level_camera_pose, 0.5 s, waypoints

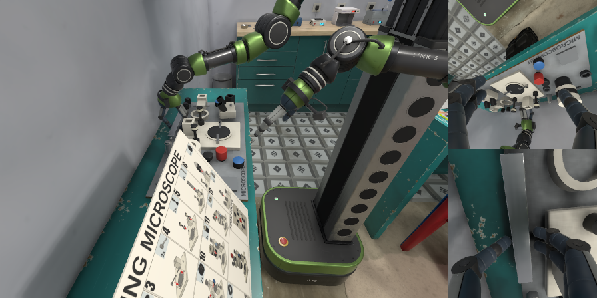R -210 464 761, 5 100 0, 100 -5 -5, 33, tips 0 -26 145, 12 24 147, -12 24 146. L 132 317 522, -36 87 34, -68 0 -73, 109, tips 0 64 146, 12 -63 147, -12 -62 147. Base. Camera 1279, -1 62 79, 100 2 0
R448616440505600500600495495033t500500500i500500500m500500500 L533579381464587534432500427109t500500500i500500500m500500500 B500500500

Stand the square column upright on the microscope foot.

R448616440505600500600495495006t500512500i500488500m500489500 Lt500499500
